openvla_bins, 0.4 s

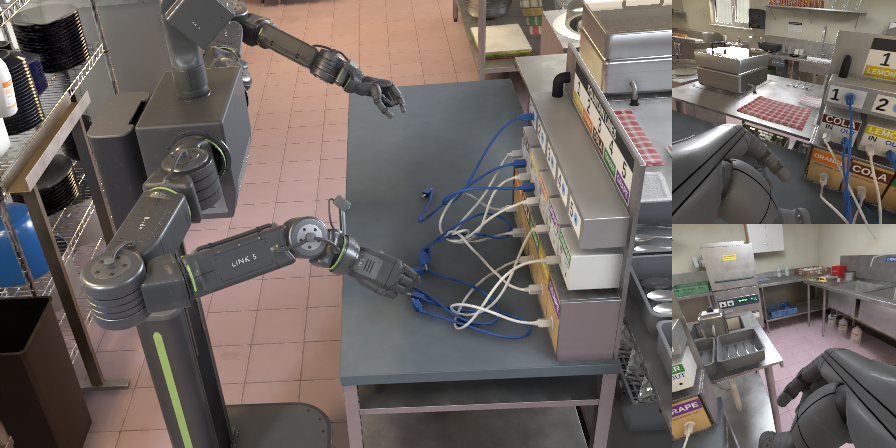R 118 86 1332, 53 26 81, 75 31 -59, 15, tips 12 20 105, 13 59 106, 5 36 62, -8 33 55, -18 32 50. L 148 -278 1944, 51 86 -11, -78 40 -48, 17, tips 13 -19 104, 13 -60 105, 6 -37 62, -8 -33 56, -18 -33 50. Base. Camera 1178, -9 -83 -55

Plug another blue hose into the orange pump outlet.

128 129 127 128 128 128 47 128 128 128 128 128 128 128 128 128 128 128 128 128 128 128 128 128 127 129 128 128 52 128 128 128 128 128 128 128 128 128 128 128 128 128 128 128 127 60 128
